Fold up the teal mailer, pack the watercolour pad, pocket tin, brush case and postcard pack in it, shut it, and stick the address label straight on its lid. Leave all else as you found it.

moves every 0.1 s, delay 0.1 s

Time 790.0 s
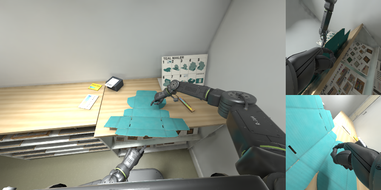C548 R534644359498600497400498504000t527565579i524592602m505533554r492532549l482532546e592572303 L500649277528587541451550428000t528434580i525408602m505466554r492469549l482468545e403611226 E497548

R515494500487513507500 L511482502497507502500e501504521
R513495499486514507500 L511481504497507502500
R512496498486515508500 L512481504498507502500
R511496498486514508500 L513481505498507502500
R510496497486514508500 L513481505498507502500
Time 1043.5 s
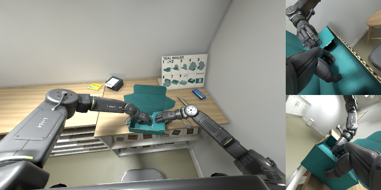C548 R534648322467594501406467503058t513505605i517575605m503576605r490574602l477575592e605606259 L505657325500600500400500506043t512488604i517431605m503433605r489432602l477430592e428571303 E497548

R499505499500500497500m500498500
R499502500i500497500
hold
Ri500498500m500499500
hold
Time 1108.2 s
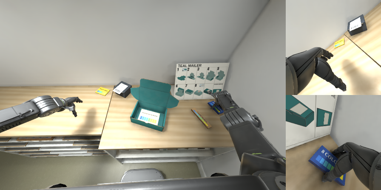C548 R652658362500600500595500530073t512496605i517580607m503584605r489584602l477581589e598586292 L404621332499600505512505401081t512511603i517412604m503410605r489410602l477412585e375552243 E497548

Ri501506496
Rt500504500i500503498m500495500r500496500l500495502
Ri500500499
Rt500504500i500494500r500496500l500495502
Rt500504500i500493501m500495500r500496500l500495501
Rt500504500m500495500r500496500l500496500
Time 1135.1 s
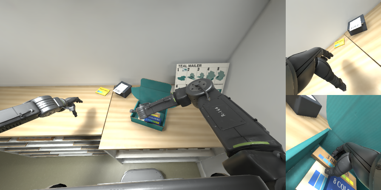C548 R509654348502600507529493595035t514513605i518561606m504560606r490561602l476556592e562567313 L405621332499600505512505401081t512511603i517412604m503410605r489410602l477412585e376552243 E497548

Rt499499499i500505499m500507499l500510500
R501499499t499502499i499503499r500503500l500510500
Rt499503500
Rm499503500
Rm499502500
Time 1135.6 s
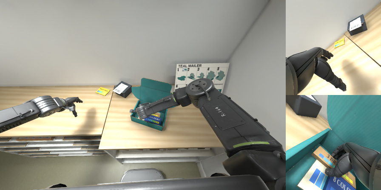C548 R509654348502600507529493595039t513514605i518565605m504566605r490564602l476567592e562567313 L405621332499600505512505401081t512511603i517412604m503410605r489410602l477412585e376552243 E497548

R501497499m499501500
R501495499
R501491499m500499500
R501487499m500498501
R502478497
R502467493m500498500
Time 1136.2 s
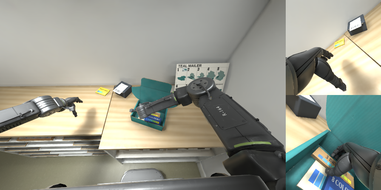C549 R509651348502600507529493595038t513514605i517565605m503566605r490564602l476567592e563564313 L405621332499600505512505401081t512511603i517412604m503410605r489410602l477412585e376552243 E497548

R503467491e507475503
R502477492
R502488495
hold
hold
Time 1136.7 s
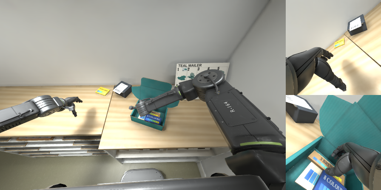C548 R510641346502600507529492595037t513514605i517565605m503564605r490564602l476567592e565557314 L405620332499600505512505401081t512511603i517412604m503410605r489410602l477412585e376552243 E497548

hold
R503485494500499500500t500503500i500498500m500498500r500497500l500498500e499481501
R508471487500497500500t500509500i500492500m500492500r500492500l500492500e505468500 Le501497503
R521465480501493500500t500512500i500488500m500488500r500488500l500489500
R535469475502489499500t500512500i500488500m500488500r500489500l501489500
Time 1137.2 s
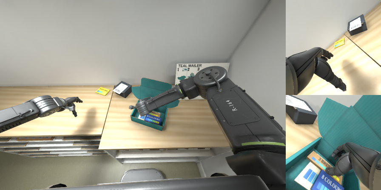C549 R512635343501600508527492596024t513521605i517558605m503558605r490558602l476560592e567550314 L405621332499600505512505401081t512511603i517412604m503410605r489410602l477412585e376552243 E497548

R544473473503486499500t500503499i500499500m500499500r500495500l501494500e549470487
R549476471503485499500t501509497i500496499m501498499r500497500l500496500
R550477470503484500500t500501500i500499500m501500500e562480474
R549477470503484500500t500507498i500494499m500496499 Le500498502
R548478473503483500500t501510497i500493498m500495499r500499500e573493458
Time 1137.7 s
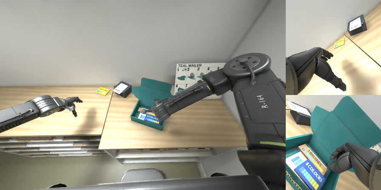C549 R528625334500599512509488599010t513530604i517552605m504553605r490551602l476553592e590539306 L405620332499600505512505401081t512511603i517412604m503410605r489410602l477412585e375552243 E497548

R545479478504483501500t499499501i500499501m500499501e577504447
R542481486505482502500t500498501i500501501m500501501e578515436
R540483492507481503500t500503500i500498500m500499500e573521427
R539483497508481504500t500496501i500501500m500499500e565524419
R540485499509481504500m500499500e554526415
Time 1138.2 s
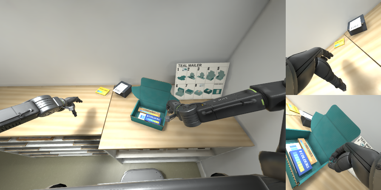C548 R546617328493598519482480596001t513534603i518547605m503550605r490550602l476553592e619544281 L404621332499600505512505401081t512511603i517412604m503410605r489410602l477412585e375552243 E497548

R539485499509480504500e543527413
R539485499508480504500
R538485499508480504500
R536484500508481504500e512517438
R532485501508483504500
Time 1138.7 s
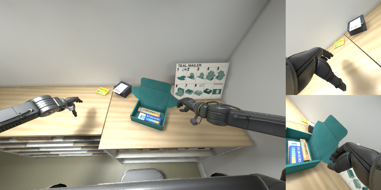C548 R560612328483596524460471587009t513529604i518550605m503550605r490550602l476553592e632553250 L404620333499600505512505401081t512511603i517412604m503410605r489410602l477412585e375552244 E497548

R528486502508485504500e504505467
R526489503507487504500
R525489503506488503500
R525489503506489503500e501495488 Le499500500
R524488502506489502500
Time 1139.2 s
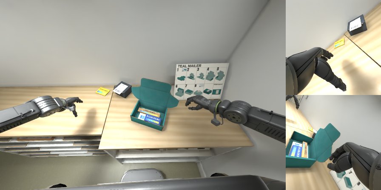C548 R571608329473592528445462574009t513529604i518550605m503550605r490550602l476553592e633555239 L404621333499600505512505401081t512511603i517412604m503410605r489410602l477412585e375552244 E497548

R525487501506488503500
R528485500507485504500
R529485500508483504500
R526486500508484504500
R520489500506488503500
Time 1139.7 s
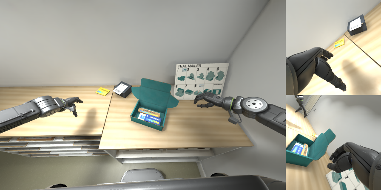C548 R581603330464589530434454559009t513529604i518550605m503550605r490550602l476553592e633557236 L404621333499600505512505401081t512511603i517412604m503410605r489410602l477412585e375552244 E497548

hold
hold
hold
R500499499
hold
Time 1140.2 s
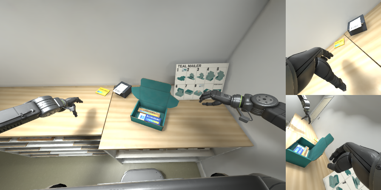C548 R585601330460587530431450552009t513529604i518550605m503550605r490550602l476553592e633558236 L404621333499600505512505401081t512511603i517412604m503410605r489410602l477412585e375552244 E497548

hold
B499505492
B497515478
B496526462
B494535449
B493542439
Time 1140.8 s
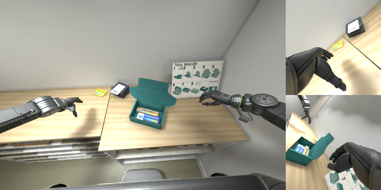C548 R584602330460587530431450552009t513529604i518550605m503550605r490550602l476553592e631558236 L403621332499600505512505401081t512511603i517412604m503410605r489410602l477412585e374552243 E497548

B493546433
B494546432
R501500501500500501500 B494544435
B494539443
B495531454
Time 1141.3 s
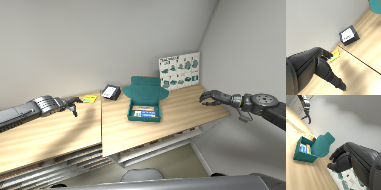C548 R585601330460587530431450552009t513529604i518550605m503550605r490550602l476553592e632558234 L405621333499600505512505401081t512511603i517412604m503410605r489410602l477412585e374552247 E497548

B497521469
B498510485
hold
hold
hold
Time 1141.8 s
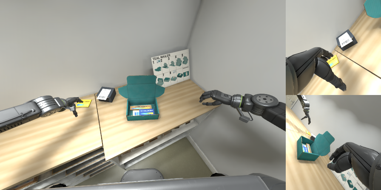C548 R585601330459586530431450552009t513529604i518550605m503550605r490550602l476553592e633558236 L405621333499600505512505401081t512511603i517412604m503410605r489410602l477412585e375552244 E497548

hold
hold
R498499498
hold
hold
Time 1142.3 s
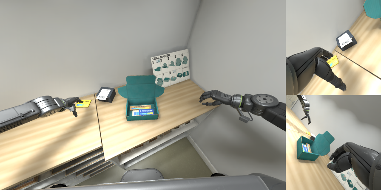C548 R585601330460586530431450552009t513529604i518550605m503550605r490550602l476553592e633558236 L404621333499600505512505401081t512511603i517412604m503410605r489410602l477412585e375552244 E497548

hold
hold
hold
hold
R500503499e500503501 L500503499e500504501
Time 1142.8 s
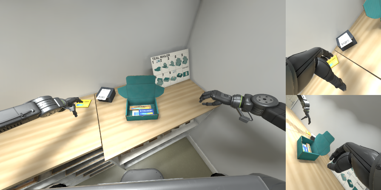C548 R585601330459586530431450552009t513529604i518550605m503550605r490550602l476553592e633558236 L404621333499600505512505401081t512511603i517412604m503410605r489410602l477412585e375552244 E497548

R500511499e500511501 L500511499e500511501
R500520499e500519501 L500520499e500520501
R500528499e500525502 L500528499e500526502
R500532499e500528502 L500532499e500529502
R500532499e500529502 L500533499e500530502
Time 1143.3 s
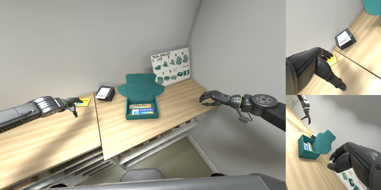C548 R585602330459586530431450552009t513529604i518550605m503550605r490550602l476553592e633559237 L404622333499600505512505401081t512511603i517412604m503410605r489410602l477412585e375554244 E497548

R500530499e500530501 L500530499e500530501
R500524499e500530499 L500524499e500529499
R500516499 L500515499
hold
hold
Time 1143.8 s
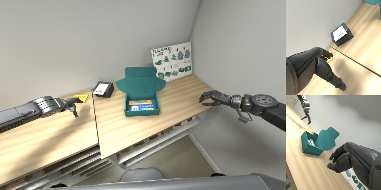C548 R585602330459586530431450552009t513529604i518550605m503550605r490550602l476553592e633558236 L404622333499600505512505401081t512511603i517412604m503410605r489410602l477412585e375552244 E497548

hold
hold
hold
L495501506500501500500t500503499i500496498m500497499r500497498l500498498
L489502514
L481505525499502500500m500498499
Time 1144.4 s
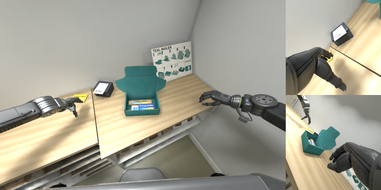C548 R585602330459586530431450552009t513529604i518550605m503550605r490550602l476553592e633558237 L404622334499600505511505401081t512512603i517411604m503409604r489409601l477411585e375552246 E497548

R500499499 L475506533499503500500
L471507539499504500500
L469506542499504500500
L468505542499504500500
L467504542499504500500
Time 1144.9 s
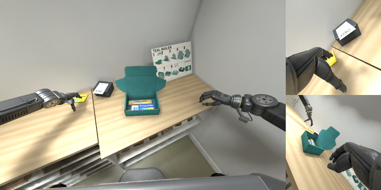C548 R585602330460586530431450552009t513529604i518550605m503550605r490550602l476553592e633558236 L393625348500600502507502400081t512513602i517411604m503408604r489407600l476410583e379552258 E497548

L467504541
L468506539500503500500
L474512533
L481518528
L487523523501501501500
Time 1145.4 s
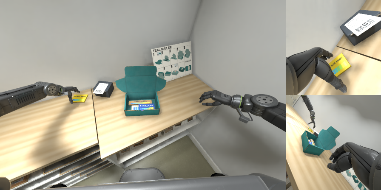C548 R585602330460586530431450552009t513529604i518550605m503550605r490550602l476553592e633558236 L381629364501600500502500400081t512513602i517411604m503408604r489407600l476410583e386556272 E497548

L490525519
L493523515
L495519511
hold
L499506502
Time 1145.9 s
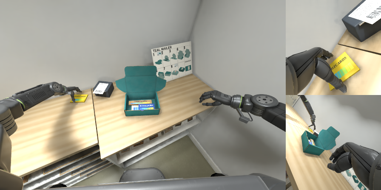C548 R585602330460586530431450552009t513529604i518550605m503550605r490550602l476553592e633558236 L378637370500600501501501400081t512513602i517411604m503408604r489407600l476410583e393565280 E497548

hold
hold
hold
L500501499t501498501i500499500m500502501r500502501l500502502
L500503499
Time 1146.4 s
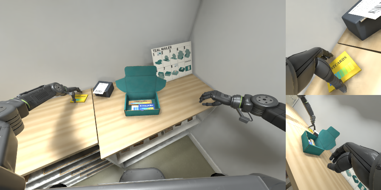C548 R585602330459586530431450552009t513529604i518550605m503550605r490550602l476553592e633558236 L377638371500600501502501400081t512513602i517411604m503408604r489407600l476410584e394566281 E497548

L500506500l500503502
L501508500t500499500r500501501l500501501
L501509500
L500510499
L500508499
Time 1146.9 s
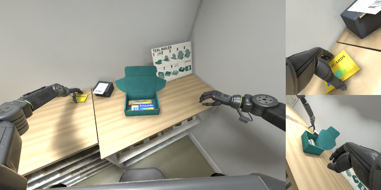C548 R585602330459586530431450552009t513529604i518550605m503550605r490550602l476553592e633558236 L378641371500600501502501400081t513511603i517410604m503410605r489409602l476411585e396569282 E497548

L500506500
hold
hold
hold
hold
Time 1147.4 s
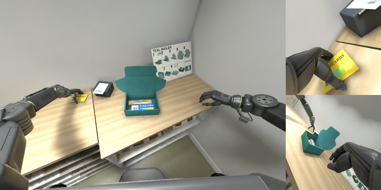C548 R585602330459586530431449552009t513529604i518550605m503550605r490550602l476553592e633558236 L377643372500600502502502400081t513511603i517410604m503410604r489409602l476412585e397570283 E497548

hold
Lm500499501
Lt500489502i500505501m500503501r500506500l500504502
hold
Lt500489501i500503501m500504500
Lt500491501i500504500r500505500l500499500
Lt500492501i500506501r500506500
Lt500497501i500503501m500507501r500501500
